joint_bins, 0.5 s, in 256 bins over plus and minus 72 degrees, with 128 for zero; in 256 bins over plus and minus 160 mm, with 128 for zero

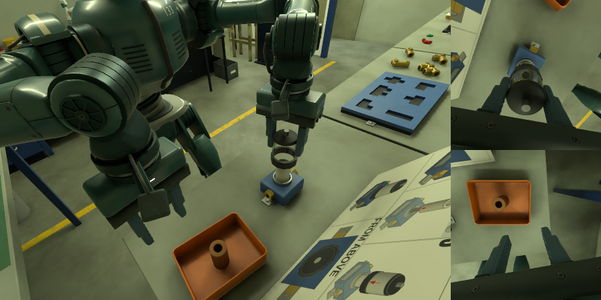R joints 96 52 -88 97 -86 96 -135, 480 -263 161, 1 0 -100, 0 -100 0, 50. L joints 95 12 -90 74 -85 92 161, 513 15 143, 0 0 -100, -99 -15 0, 51. Torso joints 398. Base. Camera 701 -312 455, -58 50 -65, 71 69 -10

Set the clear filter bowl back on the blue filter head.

128 128 128 128 128 128 128 115 121 128 124 128 123 121 133 95 128 128 128 128
